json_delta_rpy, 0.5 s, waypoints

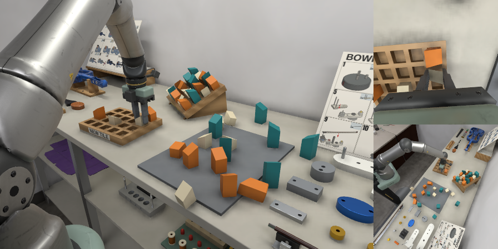R 609 -296 50, 1 -1 -100, -86 -51 0, 31. Base. Camera -256 -128 406, 85 -34 -41, -38 -92 -4

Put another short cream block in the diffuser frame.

{"arm": {"position": {"x": 0.0, "y": 0.5, "z": -5.7}, "rotation": {"roll": 0.4, "pitch": 0.4, "yaw": -0.5}, "grip": 0.19}, "base": {"forward": 0.0, "left": 0.1, "turn_left": 0.0}}
